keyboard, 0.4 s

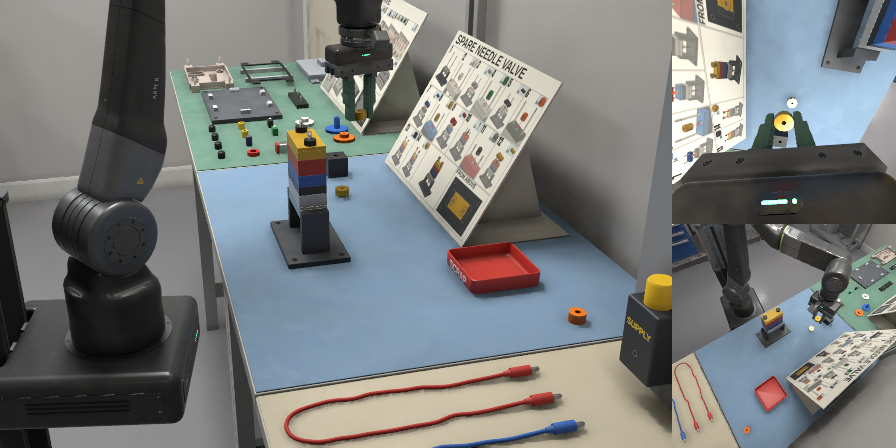R 36 429 1433, 0 100 0, -89 0 -46, 26. Base. Camera 598, -1 41 91, 100 1 0

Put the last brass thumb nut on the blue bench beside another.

> d18 f47 w24 e10 x6
